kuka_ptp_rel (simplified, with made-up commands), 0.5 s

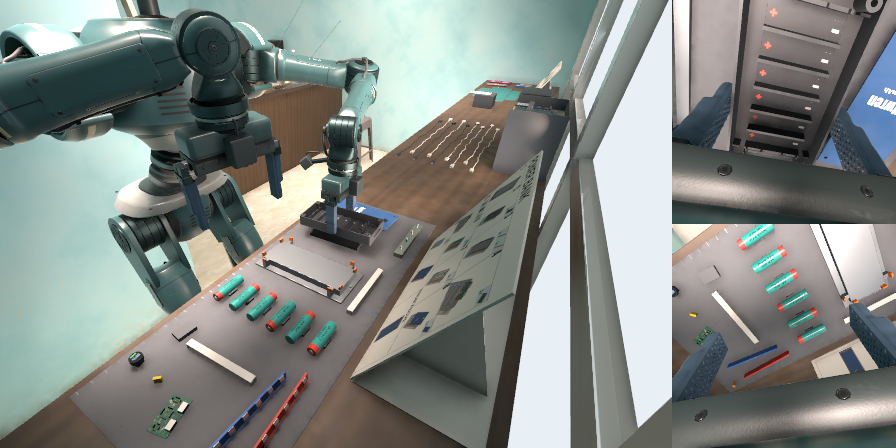R joints 91 48 -76 110 -82 101 -100, 421 -183 226, -1 7 -100, 29 96 6, 110. L joints 83 32 -98 103 -98 79 -104, 429 101 54, 0 0 -100, -6 100 0, 84. Torso joints 430. Base. Camera 754 -465 462, -43 72 -54, 85 52 2

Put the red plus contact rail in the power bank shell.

R: PTP_REL {A1 -11.96, A2 -0.43, A3 -1.01, A4 -31.95, A5 -1.61, A6 -13.76, A7 14.94}
R: GRIP(47.0)
L: PTP_REL {A1 -0.81, A2 -14.96, A3 1.40, A4 -9.54, A5 0.63, A6 1.34, A7 3.06}
L: GRIP(77.3)
